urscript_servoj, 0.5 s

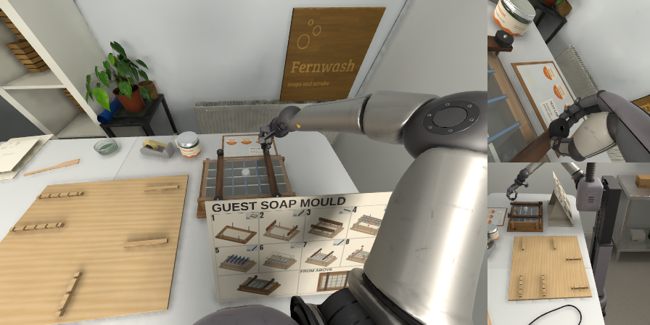R joints 139 26 23 95 120 23 -153, 589 -138 129, 0 0 -100, 97 25 0, 21, tips 12 21 104, 20 55 105, 5 54 105, -9 37 47. Torso joints 842. Base. Head -6 49. Camera 129 -8 562, 66 -6 -75, -10 -100 0
servoj([2.4318, 0.4618, 0.3974, 1.6529, 2.0960, 0.4038, -2.6750])
rq_move(188)
set_thumb([0.012, 0.021, 0.104])
set_index([0.020, 0.055, 0.105])
set_middle([0.005, 0.054, 0.105])
set_ring([-0.009, 0.037, 0.047])
set_torso([0.842])
set_base([0.000, 0.000, 0.0000])
set_head([-0.0983, 0.8500])

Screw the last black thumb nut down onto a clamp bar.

servoj([2.4244, 0.4530, 0.3962, 1.6521, 2.0908, 0.3946, -2.6632])
rq_move(236)
set_thumb([0.014, 0.032, 0.102])
set_index([0.020, 0.050, 0.104])
set_middle([0.005, 0.049, 0.104])
